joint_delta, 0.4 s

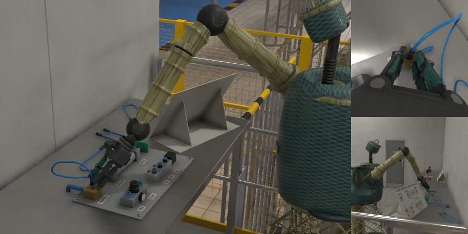R joints 133 -9 24 99 23 9 -36, 856 133 78, 60 34 -73, 49 -87 0, 26. Torso joints 638. Base. Camera 526 1764 1036, 3 -92 -40, -100 -5 3

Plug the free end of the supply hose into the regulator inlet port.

R520508496512494468494500 B500500500
